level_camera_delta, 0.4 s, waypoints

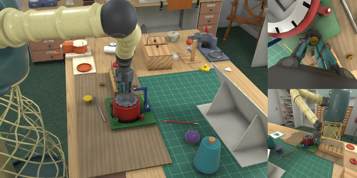R -45 851 1149, -1 100 0, -79 0 62, 26. Base. Camera 919, 0 58 81, 100 0 0

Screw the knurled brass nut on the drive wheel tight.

R505500495500547500495 B500500500
